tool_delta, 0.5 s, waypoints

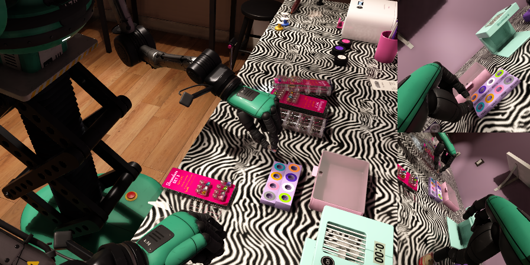R 10 499 292, 56 82 11, 54 -47 70, 40, tips 15 9 125, 15 84 126, 6 43 74, -10 40 66, -22 40 60. L 152 538 580, 41 88 -25, -68 48 56, 0, tips 16 -37 124, 17 -57 125, 7 -44 65, -10 -42 58, -22 -41 53. Camera 614, 0 66 75, 100 0 0

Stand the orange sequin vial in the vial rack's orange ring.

R500500500500500500499t500499500i500500500m500500500r500500500l500500499 L489474516493514462500t501493498i500507498m500500501r500500500l501500499
